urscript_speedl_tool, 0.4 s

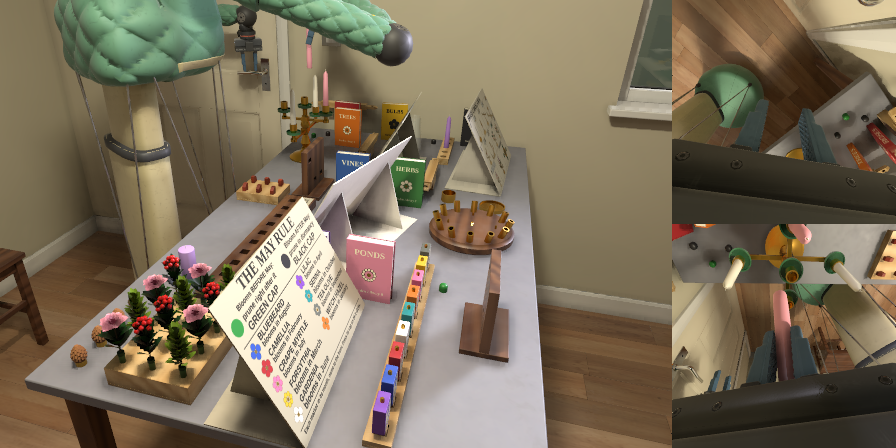R -97 303 2008, -27 96 1, -3 0 -100, 16. L -367 458 2284, 1 100 0, 96 -1 28, 36. Base. Camera 750, 0 47 88, 100 0 0

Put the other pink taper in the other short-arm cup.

speedl(in_tool([-0.115, -0.010, 0.205, -0.13, 0.01, -0.42]), a=5) # right
rq_move(235) # right
speedl(in_tool([0.002, 0.000, 0.001, 0.00, 0.00, 0.00]), a=5) # left
rq_move(172) # left
set_base([0.000, 0.000, 0.000])
